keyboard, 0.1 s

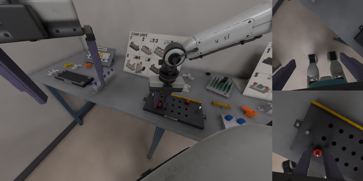R 119 370 287, 0 100 0, 100 0 -6, 32. L -159 156 175, 0 100 0, 90 0 44, 128. Base. Head -26 43. Camera 404, 0 68 73, 100 0 0

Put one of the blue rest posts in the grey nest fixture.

R> r4 x1
